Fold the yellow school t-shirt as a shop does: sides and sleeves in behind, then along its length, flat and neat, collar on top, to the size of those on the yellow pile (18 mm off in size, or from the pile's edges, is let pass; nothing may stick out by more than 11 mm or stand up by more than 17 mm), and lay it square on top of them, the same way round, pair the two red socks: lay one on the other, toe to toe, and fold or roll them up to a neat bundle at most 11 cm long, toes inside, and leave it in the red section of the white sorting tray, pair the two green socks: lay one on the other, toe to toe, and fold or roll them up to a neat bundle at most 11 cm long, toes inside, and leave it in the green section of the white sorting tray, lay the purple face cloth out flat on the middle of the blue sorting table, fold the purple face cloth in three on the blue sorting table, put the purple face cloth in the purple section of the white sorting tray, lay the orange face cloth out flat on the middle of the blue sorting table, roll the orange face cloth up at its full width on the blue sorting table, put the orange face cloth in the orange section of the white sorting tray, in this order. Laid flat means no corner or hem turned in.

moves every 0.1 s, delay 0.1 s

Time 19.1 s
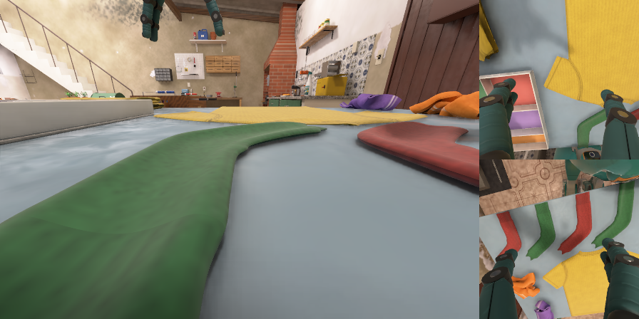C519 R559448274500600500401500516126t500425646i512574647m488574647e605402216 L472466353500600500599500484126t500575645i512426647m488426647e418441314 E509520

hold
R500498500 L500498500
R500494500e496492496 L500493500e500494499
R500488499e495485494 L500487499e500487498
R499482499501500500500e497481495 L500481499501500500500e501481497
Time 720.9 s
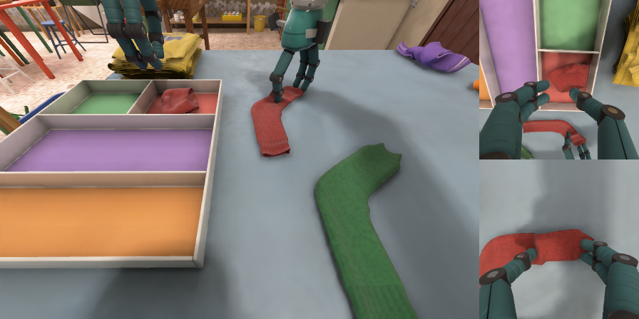C549 R530547347503600503575496567066t500458645i512540646m488541647e573464291 L465523329500600500502500600029t500524646i512478647m488478647e416430284 E500549

R500494500t500493500i500508500m500507500 L501501500500513500500
R499492500t500506500i500495500m500491500 L502500500500516500500t500499500i500501500m500501500
R499492501t500512500i500488500 L502500500499516500500
R501493501t500512500m500488500 L502501500499516500500t500499500
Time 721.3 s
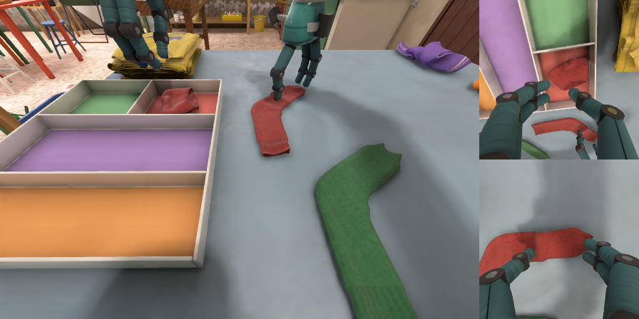C549 R530544347504600504575495566063t500459645i512540647m488539647e573462291 L466523329500600500525500597027t500523646i512479647m488478647e415432284 E500549

R502494500t500503500i500498500m500499500 L503501500500517501500
R502495499t500506499i500495499m500495499 L503501500500516501500
R503495498t500501500i500499500m500498500 L502501499499516500500
R504495498499500501500t500504500i500496500m500496500 L501501500499516500500
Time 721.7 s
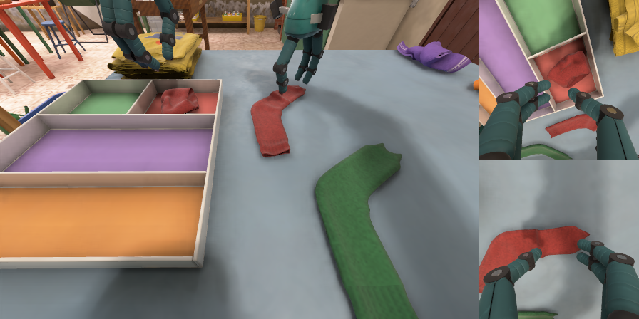C549 R531542346504600503575495566050t500466645i512534646m488533646e575460290 L467523328500600499548501588027t500522646i512479647m488478647e416433285 E500549

R505495499t500500501i500499500m500499500 L502501500500516501500
R505496499 L502502499500516501500
R506496499t500499500m500501500 L503503499500517500500
R507495499 L502502500500516500500
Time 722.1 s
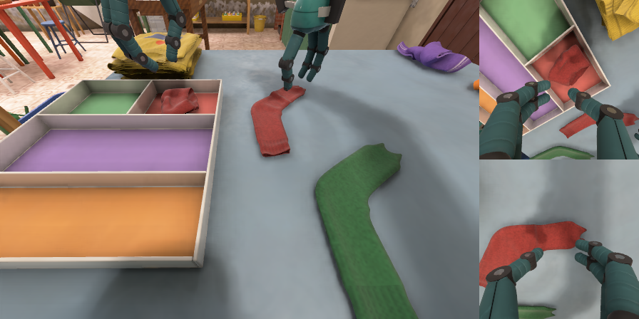C549 R533540346503600503574496567049t500466646i512533646m488532647e577459290 L467524328499600499568502574027t500522646i512479647m488478647e416435285 E500549

R508495499 L502501501500516501500
R508496499499500501500 L502501501499516501500
R509496498 L503503500499517500500e504501501
R509496498 L502503500500517500500e503501501
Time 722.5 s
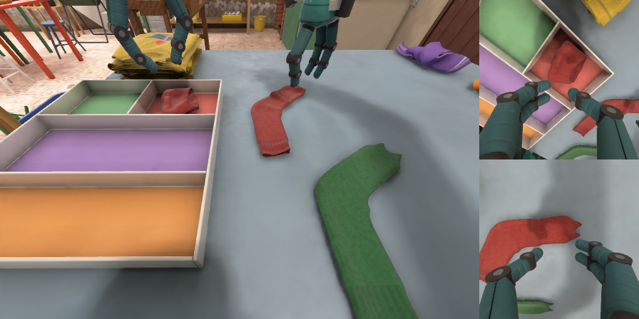C549 R537538345502600502575497567050t500466645i512533646m488533647e581458289 L468525328498600499584503555027t500522646i512479647m488478647e417436286 E500549

R508495499 L502502501500516501500
R509497498 L501504500499516501500
R510496498499500500500 L501503500500516500500
R511495498 L502502500500516500500
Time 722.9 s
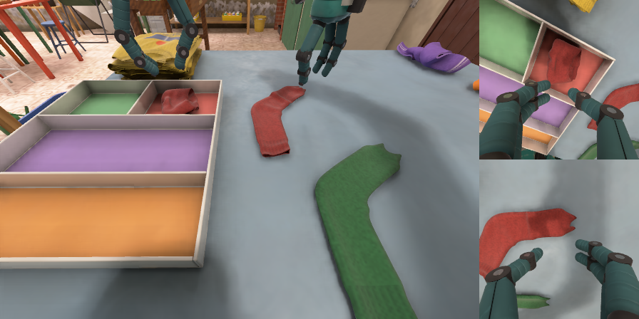C549 R541536344502600501575498567050t500466645i512533646m488533647e584456288 L469526329496600499594504533027t500522646i512479647m488478647e417438286 E500549

R511495497 L502501500500516501500
R511496498500500501500 L502502500499516501500
R512496499 L502502500499516500500
R512496498499500501500t500508500i500492500m500495500 L502503501500516500500
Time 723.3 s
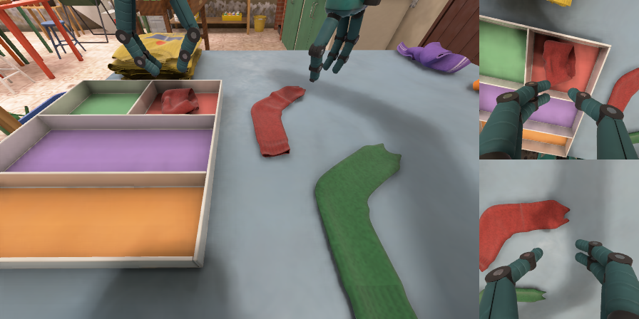C549 R545534344501600501575498566050t500466645i512533646m488533647e588455286 L470527329496600499599505509027t500522646i512479647m488478647e418439287 E500549

R512495498t500510500i500490500 L502504500501516501500
R513495498t500505500i500495500m500495500 L503505500501516502500
R515495497t500504500i500496500m500495500 L504506500500516502500
R516495497m500495500 L504506500500516502500
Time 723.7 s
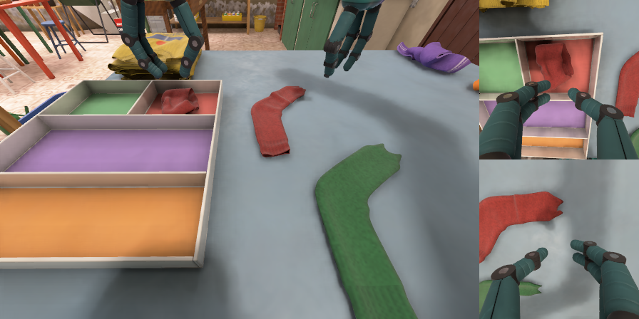C549 R551532343500600501575499566035t500474645i512525646m488527647e593453284 L471529329493600501599507485027t500522646i512479647m488478647e419441288 E500549

R517494497i500499500m500499500 L504507500501516502500
R519494496t500505499i500496500m500497499 L503508500501516502500
R520495496t500502500i500499500m500499500 L503509500501516502500
R521495496t500504499i500497499m500496499 L502509500501517502500e504502502
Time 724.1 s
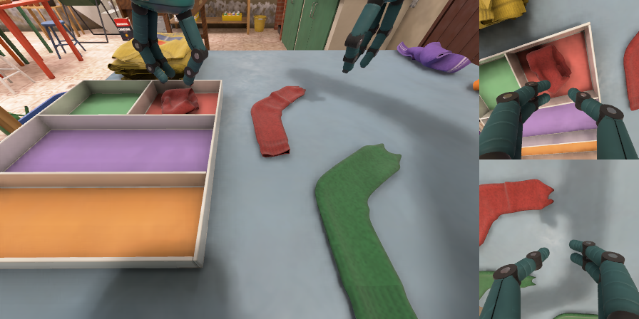C549 R559530341501600501575499567028t500478645i512522646m488524646e599452281 L472532329491600504592510462027t500522646i512479647m488478647e421443288 E500549

R520494496t500498500i500501500m500499500 L502510500500517501500e504502502
R520494496 L502510500500515501500
R520494496 L501512499501513502500
R519496494 L501514499501510501500
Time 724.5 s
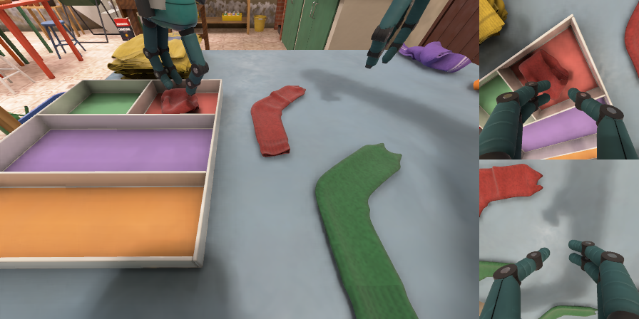C549 R568527339501600501575499566029t500476645i512523646m488523646e605450277 L473536329490599507581512442027t500522646i512479647m488478647e423444289 E500549

R517496494 L501515499
R514496496 L500514500500501500500
R510497497 L499511501
R506499498 L500507501
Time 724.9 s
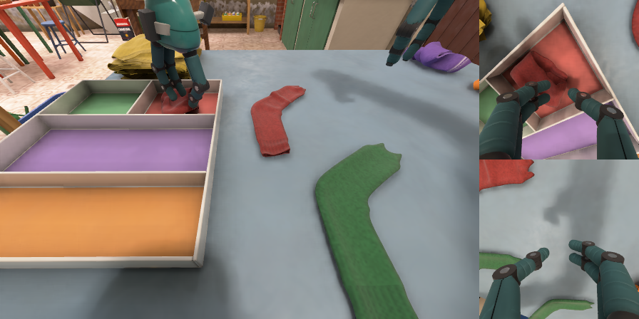C549 R574525337500600501575499567030t500476645i512523646m488523646e609449274 L473542329490599508578513439027t500522646i512479647m488478647e424447290 E500549

hold
R501500500
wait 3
L500501500
L500503500
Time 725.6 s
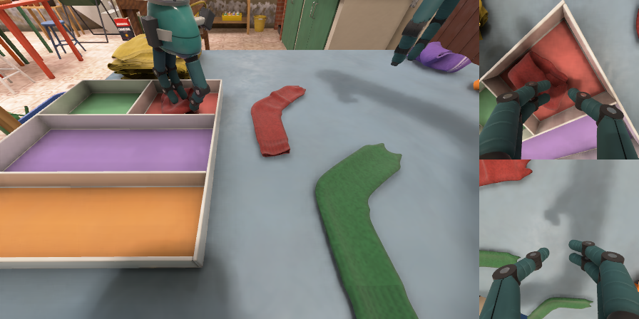C549 R575525337501600501575499566030t500476645i512523646m488523646e609449273 L473543329490599508578513439027t500522646i512479647m488478647e424448290 E500549

L499505500
L499505500
L499504499
L500503499
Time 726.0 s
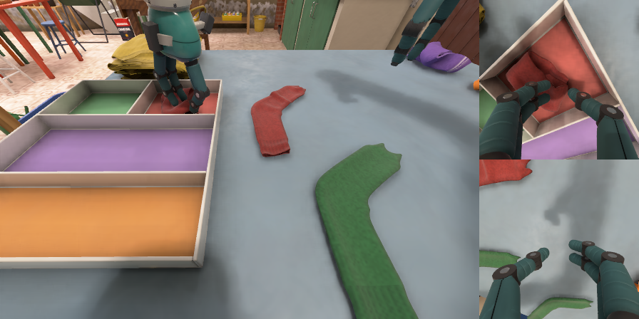C549 R575525337501600500575499567030t500476645i512523646m488523646e609449273 L473545329490599508578513439027t500522646i512479647m488478647e424449290 E500549

L500503499
hold
hold
hold
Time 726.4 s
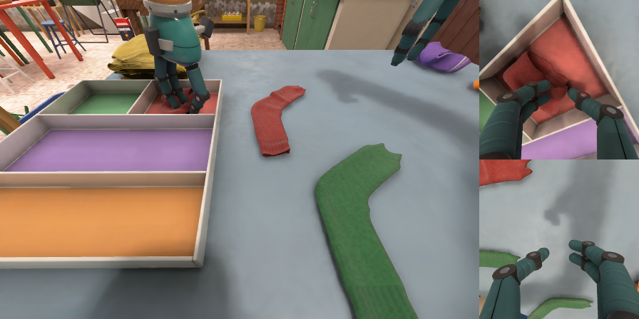C549 R575525337501600501575499567030t500476645i512523646m488523646e609449273 L473546328490599508578513439027t500522646i512479647m488478647e424450290 E500549

hold
L499501500
L499502500
hold
L500502501
Lm500501500
L500502500
hold
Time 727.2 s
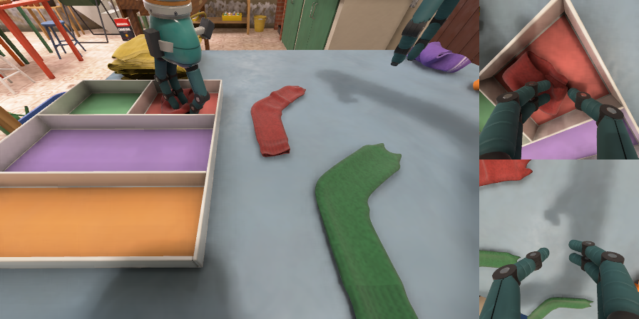C549 R575525337501600500575499567030t500476645i512523646m488523646e609449273 L473546329490599508578513439026t500522645i512479647m488479647e424450290 E500549

hold
L499502500t500498499i500502499m500502499
Lt500495499i500504499m500505499
L498501501t500493498i500506498m500506498
L498501501t500493498i500506499m500506499
L498501501t500494498i500505499m500505499
L498501501t500496499i500504499m500504499
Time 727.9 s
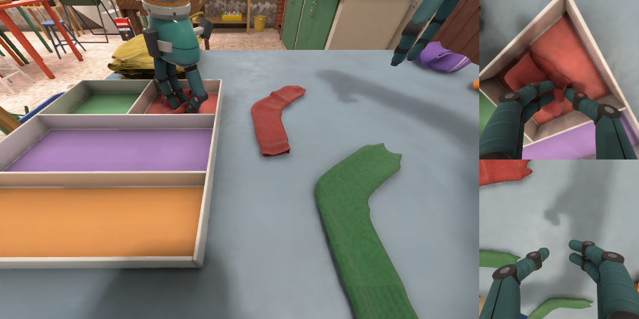C549 R575525337501600500575499567030t500476645i512523646m488523646e609449273 L472546329490599508578513439013t500515643i512485645m488485645e423450290 E500549

L498501501t500497499i500503499m500504499
L499501502t500498500i500503500
L499501502t500498500
L499501501t500498500i500502500m500502500
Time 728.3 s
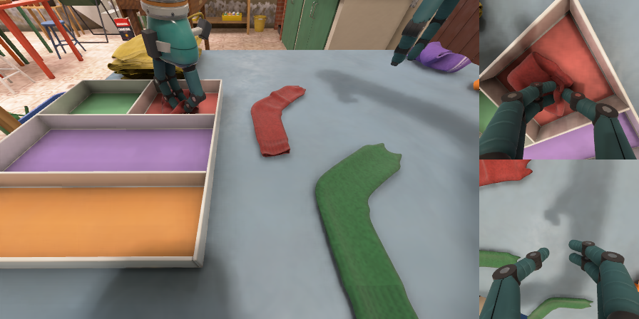C549 R575525337501600501575499567030t500476645i512523646m488523646e609449273 L472546330490599508578513439006t500512642i512488644m488488644e423450290 E500549

L498501501t500498500i500502500m500502500
L498502501t500498500i500502500m500502500
L498501502t500498500i500502500m500502500
L498501502i500502500m500502500
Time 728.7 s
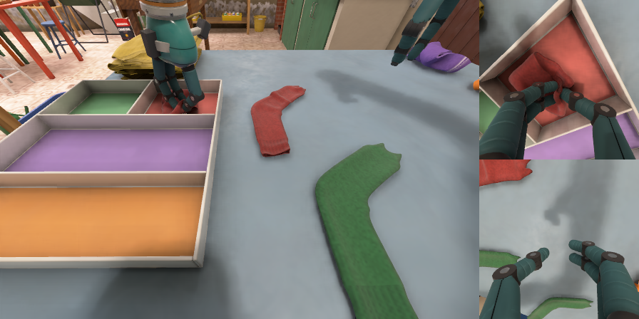C549 R575525337501600501575499567030t500476645i512523646m488523646e609449273 L471547330490599508578513439002t500510643i512491644m488490644e423451290 E500549

L498502501t500498499
Lt500497499m500502500
Li500501500
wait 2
L499501500
hold
Lm500502500
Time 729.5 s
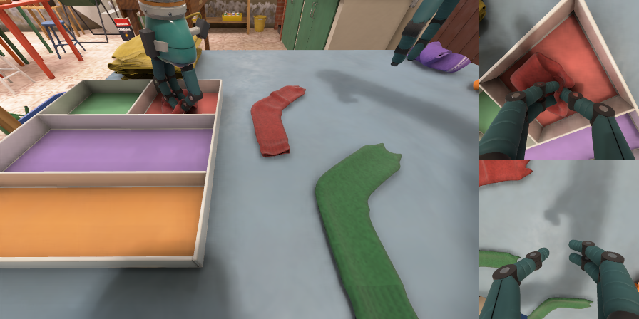C549 R575525337501600501575499567030t500476645i512523646m488523646e609449273 L471546330490599508578513439000t500509643i512492644m488492644e423451290 E500549

Li500502500
hold
Lt500497499
L499498500
L498494501m500502500
L498488503499501500500
L498481505498504498500t500497499
L497477507498506497500m500503499
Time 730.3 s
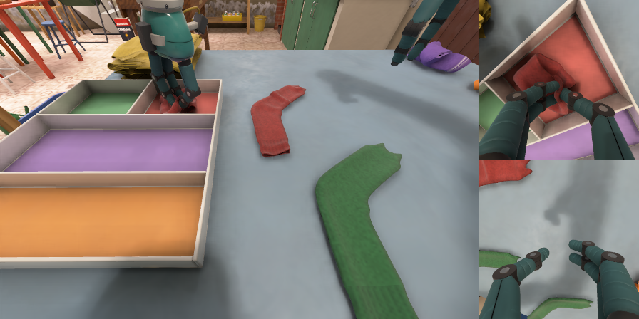C549 R575525337501600501575499567030t500476645i512523646m488523646e609448273 L470543331490599507577512438000t500508643i512492645m488492645e421448289 E500549

L495476509497507496500i500502499
L496477510496507496500t500496499
L497478510496507496500
L499477508496508497500i500503500
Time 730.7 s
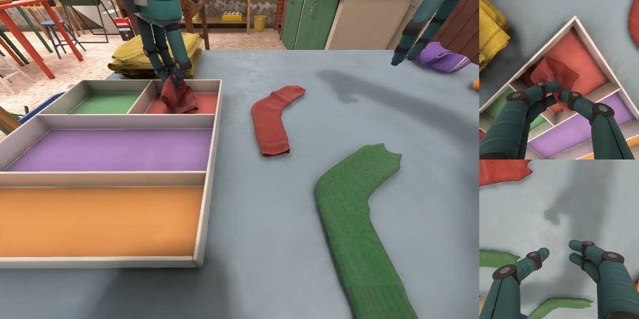C549 R575525337501600501575499567030t500476645i512523646m488523646e609449273 L468533335497600503571505430000t500508643i512492645m488492645e417446288 E500549

L500477504497509498500
L501476503499509499500m500503499
L502475504500509499500m500504499
L503475504500509500500t500495498
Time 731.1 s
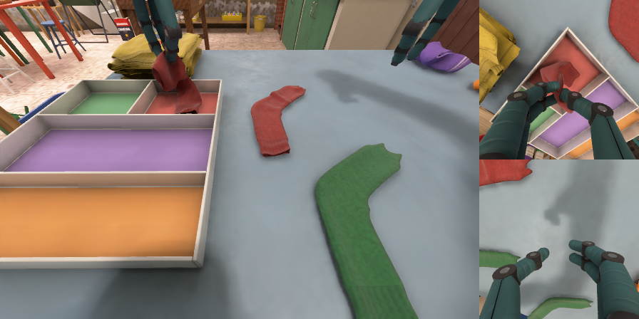C549 R575525337501600501575499567030t500476645i512523646m488523646e609449273 L469522337500600500561500421000t500508644i512493645m488492645e417442287 E500549

L502477503499510500500i500503499
L503476502499510500500
L504476501500509500500i500504499
L506475501500509500500e506486498
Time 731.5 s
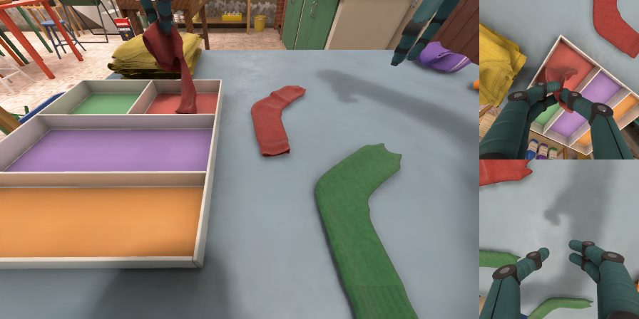C549 R575525337501600500575499567030t500476645i512523646m488523646e609449273 L470512338500600500550500413000t500508644i512493645m488493645e418438287 E500549

L506477500500509500500
L508477499500509500500
L509477497500509500500m500504499
L510476495500508500500
